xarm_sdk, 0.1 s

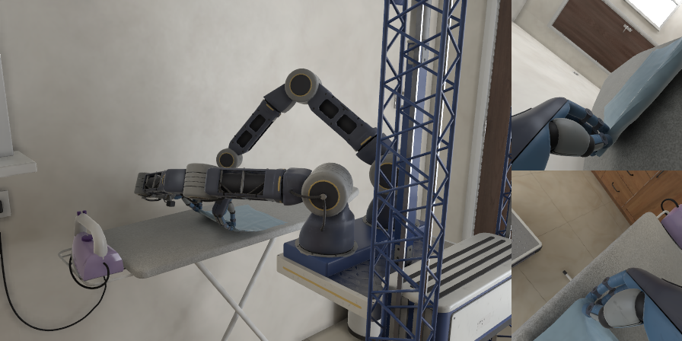R 605 148 927, 0 -47 -88, 0 88 -47, 0, tips 14 38 103, 18 51 104, 3 42 106, -11 42 102. L 821 149 927, 1 -47 -88, 0 88 -47, 0, tips 14 -36 105, 18 -48 105, 3 -42 106, -10 -39 103. Camera -620 1012 1498, 76 -60 -25, -62 -79 0
right.set_servo_cartesian([605.3, 148.1, 927.3, -151.7, -0.2, -179.9])
right.set_gripper_position(0)
right.move_thumb(14.4, 38.4, 103.4)
right.move_index(17.9, 50.8, 104.0)
right.move_middle(2.8, 41.7, 106.1)
right.move_ring(-10.6, 41.9, 102.1)
left.set_servo_cartesian([820.7, 149.2, 927.2, -151.9, 0.2, -179.6])
left.set_gripper_position(0)
left.move_thumb(13.6, -36.3, 104.6)
left.move_index(18.5, -47.5, 105.4)
left.move_middle(3.3, -42.5, 105.8)
left.move_ring(-10.3, -38.7, 102.6)

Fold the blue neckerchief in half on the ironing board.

right.set_servo_cartesian([604.8, 164.7, 911.3, -151.9, -0.1, -179.9])
right.move_thumb(13.4, 46.3, 99.7)
right.move_index(17.8, 49.5, 104.2)
right.move_middle(3.1, 37.5, 103.7)
right.move_ring(-10.6, 41.8, 102.1)
left.set_servo_cartesian([820.7, 165.0, 910.9, -152.1, 0.1, -179.7])
left.move_thumb(13.6, -47.7, 100.4)
left.move_index(17.7, -41.0, 103.1)
left.move_middle(3.8, -37.3, 103.1)
left.move_ring(-10.2, -38.7, 102.5)
